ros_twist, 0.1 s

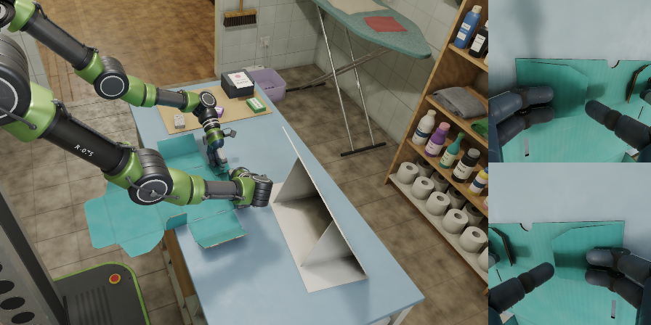R 604 -71 17, 1 41 -91, -1 -91 -41, 31, tips 0 -24 130, 12 25 131, -12 23 130. L 605 60 17, 1 -41 -91, 0 -91 41, 31, tips 0 25 130, 12 -25 131, -12 -23 130. Base. Camera 204 -879 1025, 34 64 -69, 91 -42 6

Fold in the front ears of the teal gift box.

right_twist: {linear: {x: 0.001, y: -0.024, z: 0.129}, angular: {x: -0.52, y: -0.02, z: -0.03}}
right_gripper: {position: 0.030}
right_thumb: {thumb_x: 0.000, thumb_y: 0.000, thumb_z: 0.000}
right_index: {index_x: 0.000, index_y: 0.000, index_z: 0.000}
right_middle: {middle_x: 0.000, middle_y: 0.000, middle_z: 0.000}
left_twist: {linear: {x: 0.003, y: 0.024, z: 0.135}, angular: {x: 0.54, y: 0.00, z: 0.04}}
left_gripper: {position: 0.031}
left_thumb: {thumb_x: 0.000, thumb_y: 0.000, thumb_z: 0.000}
left_index: {index_x: 0.000, index_y: 0.011, index_z: -0.001}
left_middle: {middle_x: 0.000, middle_y: 0.000, middle_z: 0.000}
cmd_vel: {linear: {x: 0.000, y: 0.000}, angular: {z: 0.00}}
